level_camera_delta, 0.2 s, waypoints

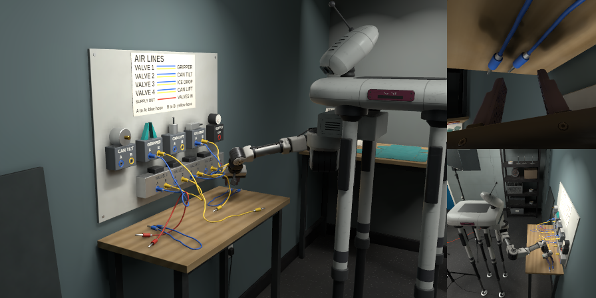R 40 574 2097, -11 73 67, -99 1 -16, 42. Base. Camera 1491, 0 19 98, 100 0 0

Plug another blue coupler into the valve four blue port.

R497522522500503500500 B500500500
